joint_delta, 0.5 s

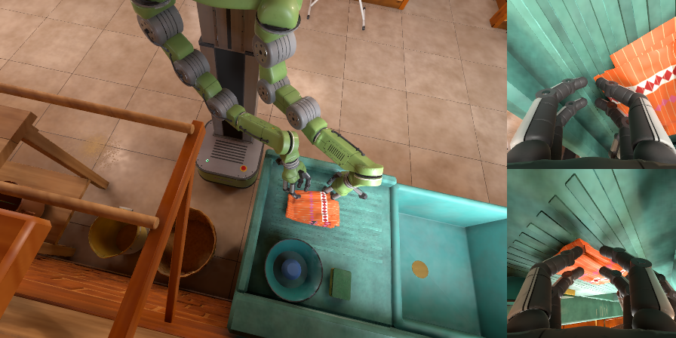R joints -61 47 3 58 149 93 68, 435 415 28, 29 42 -86, -82 57 0, 24, tips 19 -20 147, 18 20 147, -18 20 147, -18 -20 147. L joints 48 12 75 16 119 149 -137, 391 547 19, -13 -13 -98, 88 -47 -5, 11, tips 18 13 146, 18 -14 146, -18 -14 147, -18 14 146. Torso joints 589. Camera 790 251 938, -40 -4 -91, -21 98 6

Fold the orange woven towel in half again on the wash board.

R500501500499501499500500t500500500i500500500m500501500r500500500 L501526473497506492505502t500502501i500500501m500500500r500500501
